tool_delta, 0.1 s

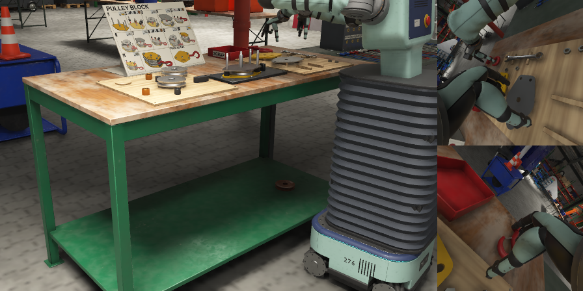R 257 309 2350, -9 99 9, -70 -13 70, 59, tips 13 -10 103, 12 88 104, 5 37 62. L 365 258 2046, 0 100 0, 13 0 -99, 48, tips 13 2 104, 13 -81 105, 5 -36 63. Base. Camera 1248, 0 35 94, 100 -1 0

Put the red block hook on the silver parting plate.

R501500500500500500499t500500500i500500500m500500499 L500501500500500500499t500500500i500499500m500500500 B502451510
